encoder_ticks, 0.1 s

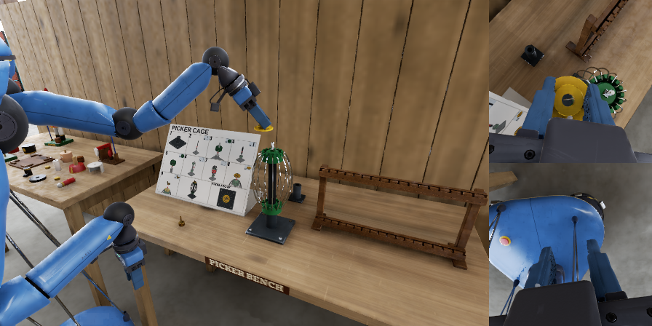R joints -21 -27 132 0 -104 16, 252 -151 686, 0 0 -100, 9 -100 0, 38. L joints -36 68 60 1 -90 -1, 691 -236 1099, 49 -37 -79, -61 -79 0, 35. Torso joints 542. Base. Camera 149 -827 1309, 56 72 -40, 78 -62 -3
1812,1736,3547,2048,862,2227,38,1635,2827,2730,2055,1018,2039,35,542,0,0,2048

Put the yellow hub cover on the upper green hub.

1812,1737,3547,2048,861,2227,38,1614,2839,2695,2057,1042,2037,0,542,0,0,2048
